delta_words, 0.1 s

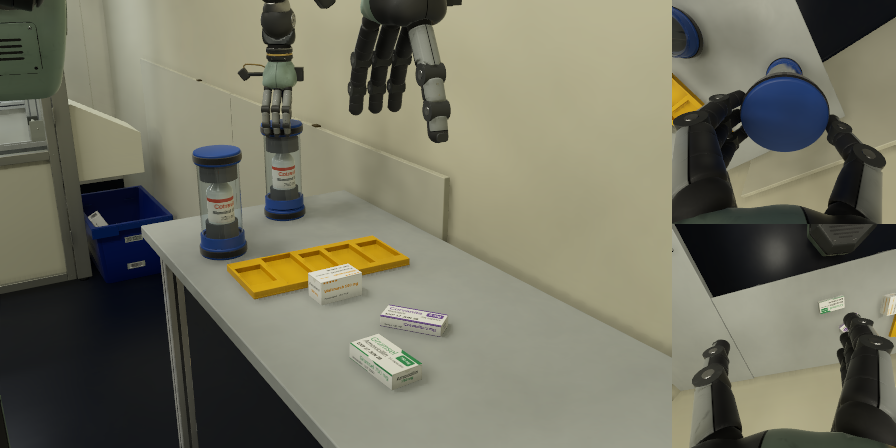R 66 141 729, 0 100 0, -34 0 94, 126, tips 0 -75 145, 23 74 147, 0 74 147, -23 74 147. L -130 351 1668, 0 100 0, 14 0 99, 93, tips 0 57 145, 23 -50 147, 0 -54 146, -23 -48 147. Base. Camera 574, 0 34 94, 100 1 0

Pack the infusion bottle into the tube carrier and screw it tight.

R right 0 L left 2 down 4 cw 23 close 15t500468498i500518499m500521500r500516499 B500500500
